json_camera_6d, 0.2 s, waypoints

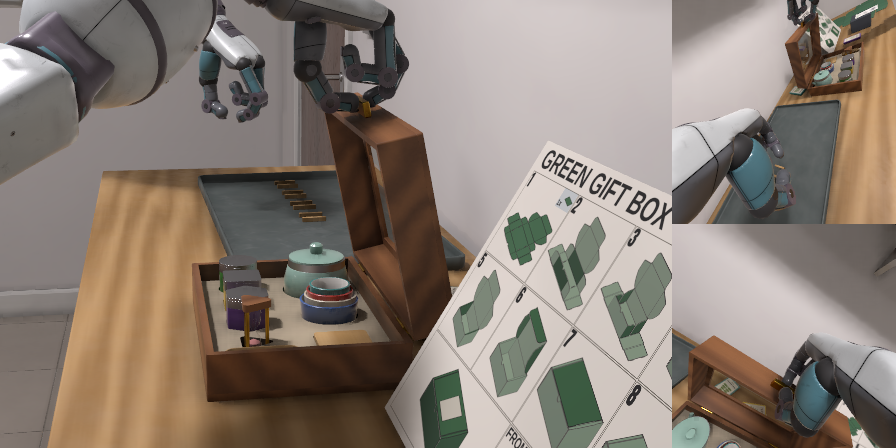R 31 -125 1091, 22 93 29, 96 -26 11, 0, tips 25 46 133, 27 70 135, 9 55 79. L -166 -167 1599, -1 97 26, -82 -15 55, 11, tips 24 -36 133, 26 -80 135, 9 -54 93. Base. Camera 423, 1 -97 -26
{"right": {"position": [0.031, -0.125, 1.091], "rotation": [-0.179, -0.253, 0.951, 0.959, -0.262, 0.111], "gripper": 0.000, "thumb": [0.025, 0.046, 0.133], "index": [0.027, 0.070, 0.135], "middle": [0.009, 0.055, 0.079]}, "left": {"position": [-0.166, -0.167, 1.599], "rotation": [-0.572, 0.204, -0.794, -0.820, -0.154, 0.551], "gripper": 0.011, "thumb": [0.024, -0.036, 0.133], "index": [0.026, -0.080, 0.135], "middle": [0.009, -0.054, 0.093]}, "base": [0.000, 0.000, 0.000]}

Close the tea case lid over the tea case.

{"right": {"position": [0.007, -0.120, 1.087], "rotation": [-0.188, -0.255, 0.948, 0.934, -0.347, 0.091], "gripper": 0.000, "thumb": [0.025, 0.050, 0.131], "index": [0.027, 0.067, 0.134], "middle": [0.009, 0.055, 0.079]}, "left": {"position": [-0.166, -0.168, 1.599], "rotation": [-0.572, 0.205, -0.794, -0.820, -0.155, 0.551], "gripper": 0.011, "thumb": [0.024, -0.036, 0.133], "index": [0.026, -0.080, 0.135], "middle": [0.009, -0.054, 0.093]}, "base": [0.000, 0.000, 0.000]}
